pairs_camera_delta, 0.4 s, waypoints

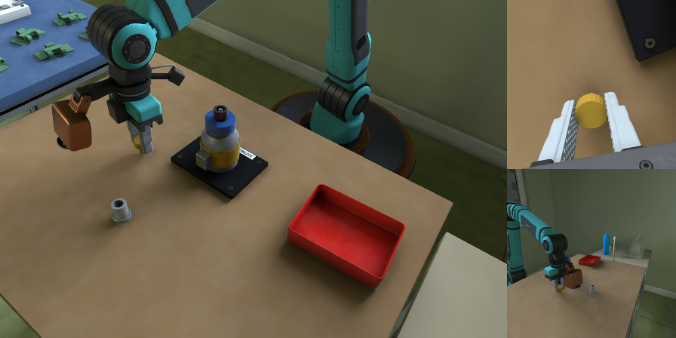R -225 -54 770, -7 69 72, 67 57 -48, 28. Camera 563, 7 -69 -72

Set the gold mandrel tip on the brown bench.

position x=+0 y=+3 z=+3 rotation rx=+0.0 ry=+0.1 rz=+0.2 grip=-28
